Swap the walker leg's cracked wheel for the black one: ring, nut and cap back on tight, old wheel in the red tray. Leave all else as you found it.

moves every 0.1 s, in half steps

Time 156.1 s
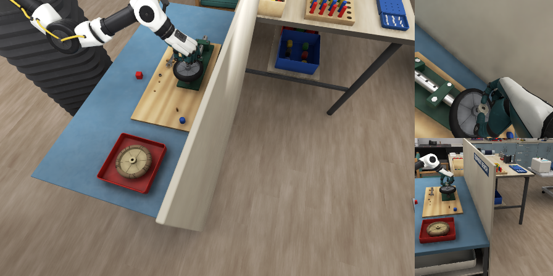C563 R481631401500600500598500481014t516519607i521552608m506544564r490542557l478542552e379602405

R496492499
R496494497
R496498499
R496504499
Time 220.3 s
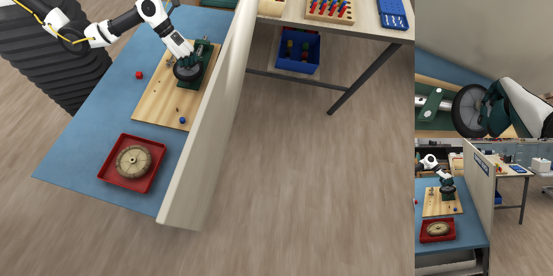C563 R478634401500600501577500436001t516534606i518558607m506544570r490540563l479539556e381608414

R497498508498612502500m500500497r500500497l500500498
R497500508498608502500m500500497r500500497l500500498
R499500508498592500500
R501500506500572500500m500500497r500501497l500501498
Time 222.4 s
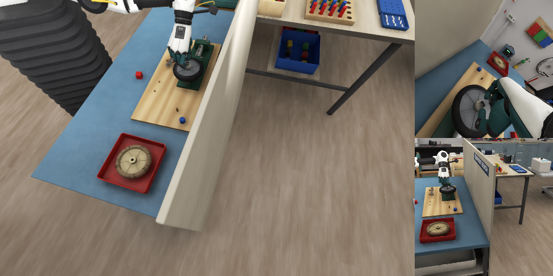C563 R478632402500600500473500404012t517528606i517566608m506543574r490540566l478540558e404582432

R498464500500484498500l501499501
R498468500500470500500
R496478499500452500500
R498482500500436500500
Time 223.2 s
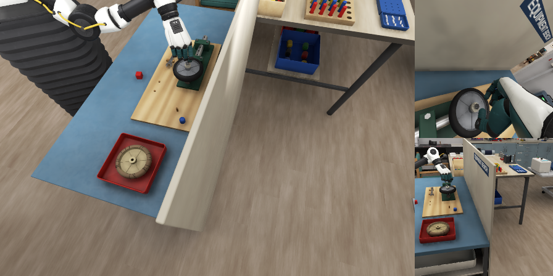C563 R478625402500600500551500414012t517528606i517566608m506543574r490540566l479539559e390602423

R500494500500430498500
R500496500500430500500
R498496500500428500500
R498494500500428498500
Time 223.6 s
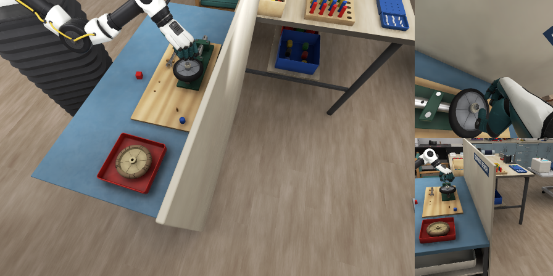C563 R479625401500600500588500452012t517528606i517566608m506543574r490540566l479539559e383606412

R498494500500430498500
R498496500500434500500
R498496500502448500500
R498496500502466500500
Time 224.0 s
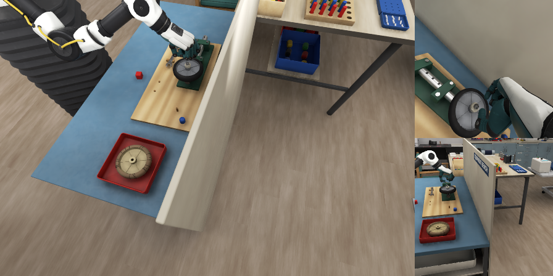C563 R479625401500600500600500493012t517528606i517566608m506543574r490540566l479539559e380605400

R498496500502484500500
R498496502500496500500
hold
R498496502
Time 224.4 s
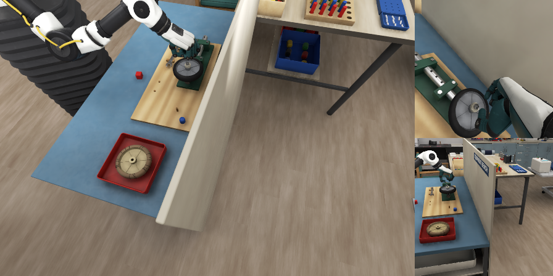C563 R479625401500600500600500497012t517528606i517566608m506543574r490540566l479539559e379604398

R497498504
R492498511500502500500
R483502528500504498500
R471510550500508498500
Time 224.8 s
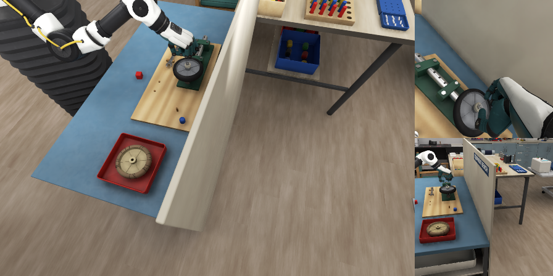C563 R477626405501600500600499495012t517528606i517566608m506543574r490540566l479539559e378606399

R457522572500512498500
R450532589499514496500
R447542599499516496500
R445548600499516496500
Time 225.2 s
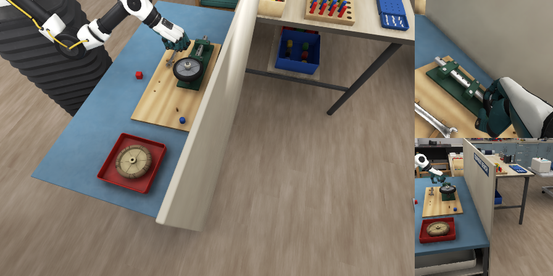C563 R467634424503600499599497484012t517528606i517566608m506543574r490540566l479539559e369616416

R448548595499514496500
R453546583500514498500
R462542567500512498500
R475532542
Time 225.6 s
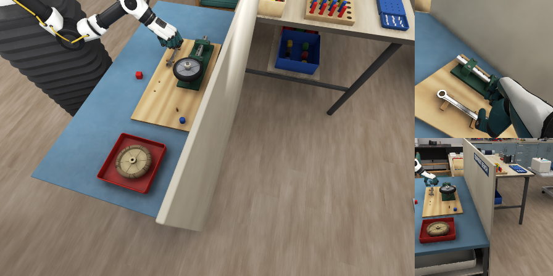C563 R458644440506600499597494475012t517528606i517566608m506543574r490540566l479539559e358621436

R486522524500502500500
R494510509
hold
hold
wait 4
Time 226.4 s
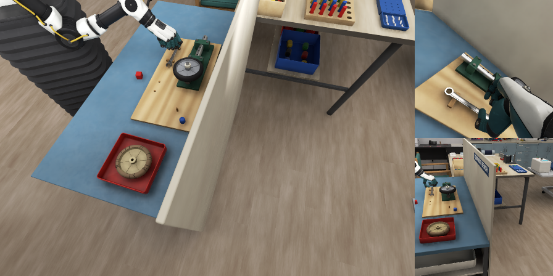C563 R458646442505600499597495475012t517528606i517566608m506543574r490540566l479539559e355622439

R500494502
hold
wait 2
Rt500499502i500502503m500500501
Rt501493510i498510512m499501513
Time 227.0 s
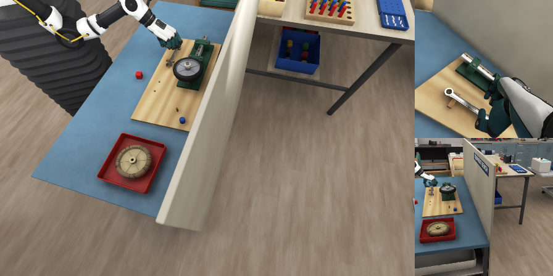C563 R458646442505600499597495475013t517527608i517568610m506543575r490540566l479539559e356622439

Rt501480517i499524517m498512534
Rt501468515i503533512m499542546
Rt498471506i506526503m499555534
Rt497482499i506510499m502543514
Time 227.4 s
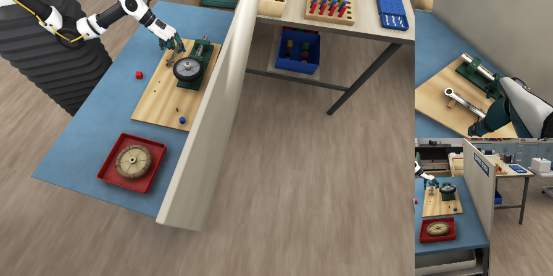C563 R458646442505600499597495475087t517494625i520603625m504590625r490540566l479539559e356622439

Rt497491498i504503499m502525502
hold
Rm500506500
Rt500501500i501502499m500500499
Rt500513502i501490500m500489500
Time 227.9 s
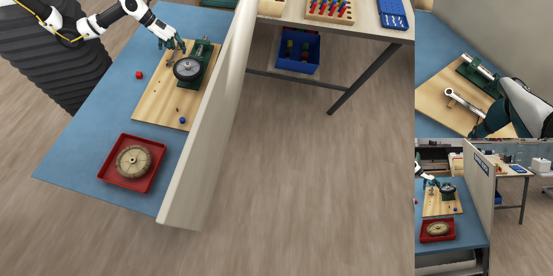C563 R458646442505600499597495475096t515488623i523601626m506606625r490540566l479539559e356622439

Rt500516502m500488500
Rt500514501i500492499m500488500
Rt500510500i500492499m500488500
Rt500509500i500489500m500488500
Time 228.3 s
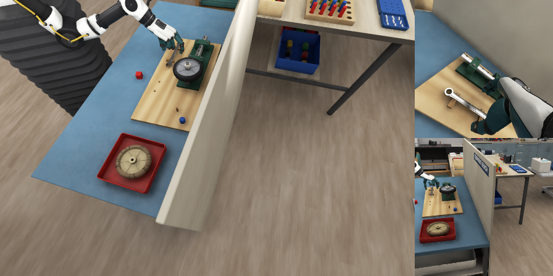C563 R458646442505600499597495475069t515505625i524589626m506590625r490540566l479539559e356622439

Rt500511500i500489500m500488500
Rt500510500i500488500m500488500
Rt500509500i500489500m500488500
Rt500509500i500495500m500495500
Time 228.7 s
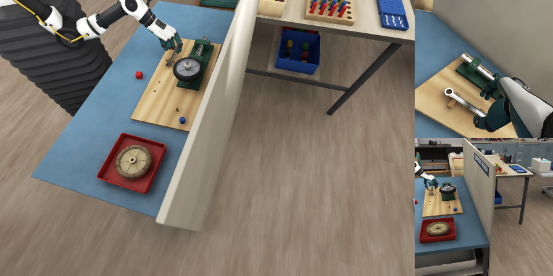C563 R458646442505600499597495475041t515518625i524574626m506574626r490540566l479539559e356622439

Rt500503500i500496500m500496500
Ri500499500m500499500
Rt500504498i500496499m500496499r500500499
R498504502498502498500t500502500i500499500m500499500r500500499
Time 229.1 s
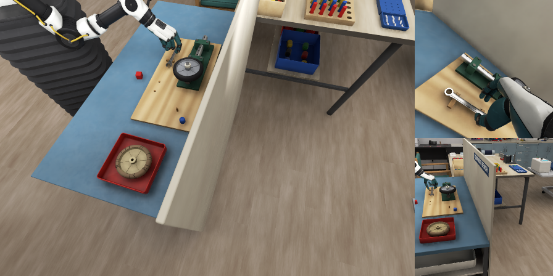C563 R458646442505600499597494475030t515524624i524569625m506569625r490540566l479539559e356622439

R496516499r499500500
R496524499500502500500r500500501
R496522499
R498518502
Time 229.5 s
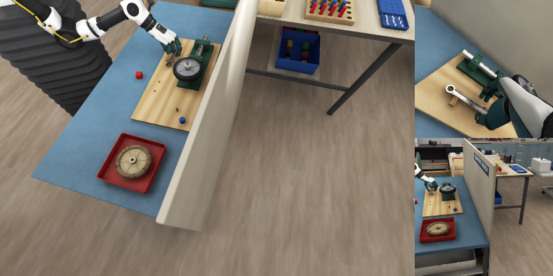C563 R457651442506600499596494474031t515523625i524570626m506569625r490540567l479539559e354622439

R498514502
R498510502
R498508502
R498504502
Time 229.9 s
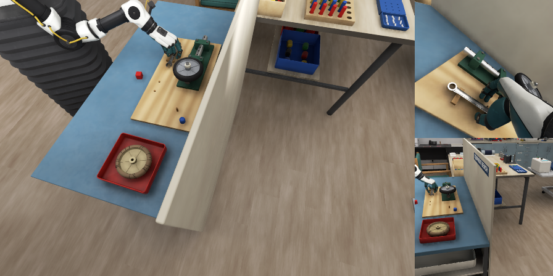C563 R457654442506600499596494474031t515523625i524570626m506569625r490540567l479539559e353622438

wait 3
R498498502
hold
Rt500501499
hold
hold
Rt500504500i500494500m500495500
hold
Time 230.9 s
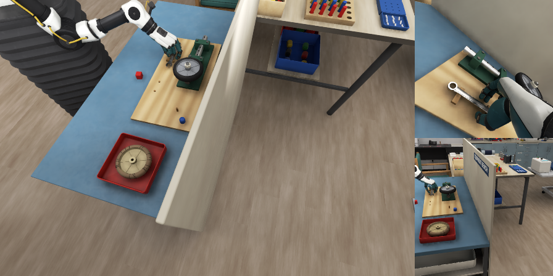C563 R457654442506600499596494474026t515526624i524567626m506567626r490540567l479539559e353622438

Ri500494500m500495500
Rt500504500i500494500m500495500
Rt500504500i500494500m500495500
Rt500504500i500494500m500495500
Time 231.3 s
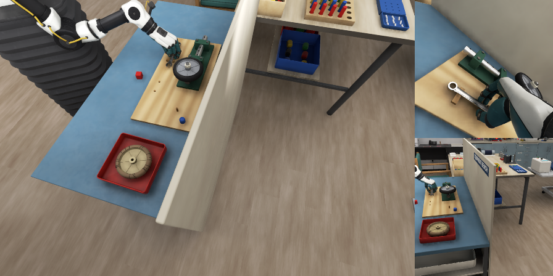C563 R457654442506600499596494474014t515531624i524559626m506560626r490540567l479539559e353622438

Rt500504500i500494500m500495500
Rt500504500m500495500
Rt500501500i500497499m500499499
R500494500t500507498i499495498m500497498r500500499
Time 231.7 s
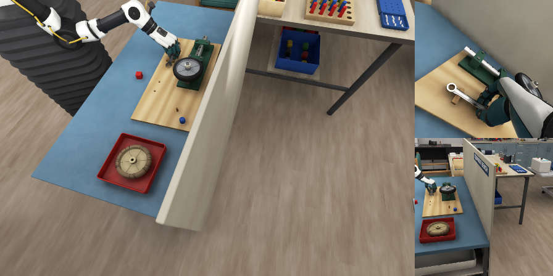C563 R457654442506600499596494474011t515531625i524556626m506558626r490540567l479539559e353622438

R500492500t501513496i498493497m500495497r500500497l500500498
R498486502t502517494i498492497m500493497l501500497
R498482502r500500497
R498478502t502516495i498491497m499492497r500500497l501501497
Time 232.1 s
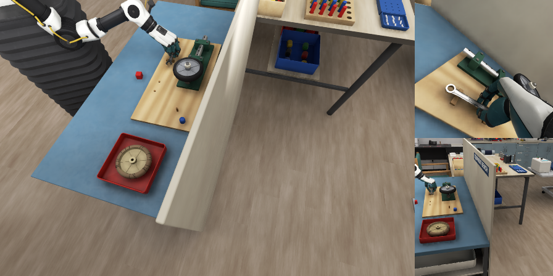C563 R457652442506600499596494474009t515533624i524556626m507557625r490540563l479539557e354622439

R498476502r500500497
R498476502r500500497l500500498
R498478502r500500497l500500498
hold
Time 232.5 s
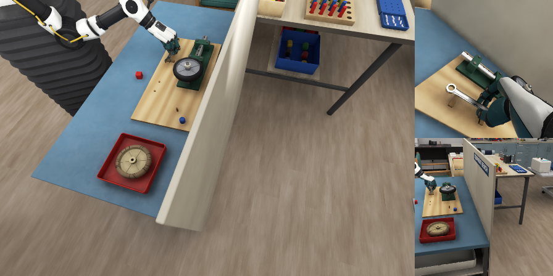C563 R457648442506600499596494474009t515532624i524556626m506557625r491540559l479540554e354622439

Rr500501497l500501498
R498496500
hold
Rr499501499l500501499
hold
R498490502
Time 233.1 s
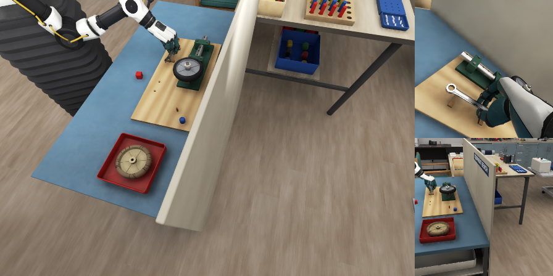C563 R457648442506600499596494474009t515532624i524556626m506557625r490541557l478541551e355622439

R498476500m500493497r500502499
R504454487500496500500
R516432468500492500500
R528422444498486500500
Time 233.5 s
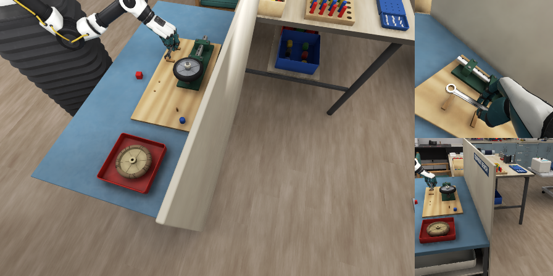C563 R459639439506600499597494476009t515532624i524556626m506557625r490543556l478541551e359621436

R538426421498480500500
R545434404500474500500
R546442396500472500500
R549452393500472500500
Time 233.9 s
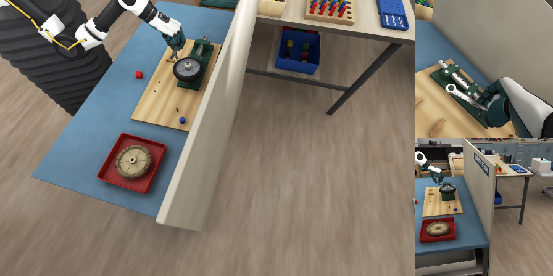C563 R468626419506600499600494494009t515532624i524556626m506557625r490543556l478541551e370615410

R551458389500472500500
R551466389500472498500
R551472391498472498500
R545480400498476498500
